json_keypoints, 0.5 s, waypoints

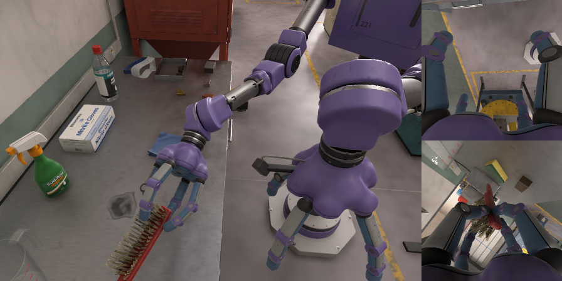R 970 -62 171, 84 34 -42, -36 93 5, 30, tips 0 -19 179, 17 -1 178, 0 30 182, -58 -2 180. L 788 199 252, -2 8 -100, -13 -99 -8, 195, tips 0 110 179, 110 0 179, 0 -110 179, -110 0 179. Camera 1112 256 702, -51 -54 -67, -73 68 1
{"right": {"points": [869.4, -103.4, 221.9, 978.8, -85.3, 169.8, 961.0, -38.9, 172.2], "thumb": [0.0, -19.2, 178.9], "index": [16.9, -0.7, 177.9], "middle": [-0.4, 30.1, 181.5], "ring": [-58.0, -1.5, 179.7]}, "left": {"points": [789.7, 189.9, 371.8, 773.9, 93.0, 244.0, 801.2, 306.0, 260.5], "thumb": [0.0, 109.8, 178.8], "index": [109.9, 0.0, 178.8], "middle": [0.0, -109.9, 178.8], "ring": [-109.9, 0.0, 178.8]}}

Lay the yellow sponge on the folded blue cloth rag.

{"right": {"points": [878.3, -100.9, 198.9, 983.1, -76.7, 142.7, 970.4, -43.6, 144.6], "thumb": [1.0, -5.0, 170.9], "index": [0.8, -4.6, 168.7], "middle": [-7.6, 6.2, 169.5], "ring": [-36.6, 1.0, 174.3]}, "left": {"points": [789.3, 189.8, 371.8, 773.5, 92.8, 244.0, 800.8, 305.9, 260.5]}}
